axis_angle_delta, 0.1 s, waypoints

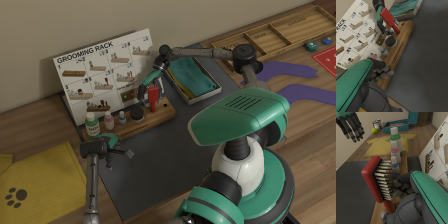R 502 -236 91, -52 50 -70, 68 73 2, 40, tips 15 19 124, 21 74 125, 4 74 125, -12 75 121, -28 77 109. L 467 99 163, 0 0 -100, -34 94 0, 75, tips 15 -2 124, 21 -92 126, 4 -92 126, -13 -92 122, -28 -94 107. Base. Camera -15 642 1272, 29 -57 -77, -88 -48 3

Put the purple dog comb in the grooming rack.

right position: 0.0 -0.1 0.0; rotation: 0.26 0.22 0.94 0.7; gripper: 4.9; thumb: 0.0 -0.6 0.0; index: 0.0 0.6 0.0; middle: 0.0 0.6 0.0; ring: 0.0 0.5 0.0; little: 0.1 0.5 0.0
left position: 0.0 0.0 0.0; rotation: -0.39 0.44 0.81 0.7; gripper: 7.5; thumb: 0.0 0.0 0.0; index: 0.0 0.0 0.0; middle: 0.0 0.0 0.0; ring: 0.0 0.0 0.0; little: 0.0 0.0 0.0
